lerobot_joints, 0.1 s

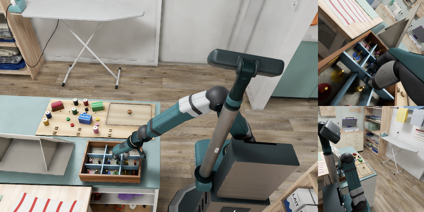R joints -93 27 110 5 -2, 12 573 59, 2 2 -100, -8 100 2, 0, tips 14 39 123, 20 53 125, 3 53 124. Torso joints 588. Base. Camera -604 412 1133, 68 -1 -73, 5 -100 6
{"j1.pos": -93.4, "j2.pos": 26.8, "j3.pos": 109.8, "j4.pos": 5.3, "j5.pos": -1.6, "grip.pos": 0, "thumb_x.pos": 13.9, "thumb_y.pos": 38.5, "thumb_z.pos": 123.3, "index_x.pos": 20.4, "index_y.pos": 53.1, "index_z.pos": 124.7, "middle_x.pos": 3.4, "middle_y.pos": 52.7, "middle_z.pos": 124.5, "t1.pos": 587.6, "forward.pos": 0.0, "left.pos": 0.0, "turn_left.pos": 0.0}

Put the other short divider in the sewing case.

{"j1.pos": -93.3, "j2.pos": 27.0, "j3.pos": 109.9, "j4.pos": 4.9, "j5.pos": -1.8, "grip.pos": 0, "thumb_x.pos": 14.9, "thumb_y.pos": 52.8, "thumb_z.pos": 118.1, "index_x.pos": 20.3, "index_y.pos": 43.7, "index_z.pos": 121.0, "middle_x.pos": 4.1, "middle_y.pos": 46.4, "middle_z.pos": 121.2, "t1.pos": 587.6, "forward.pos": 0.0, "left.pos": 0.0, "turn_left.pos": 0.0}
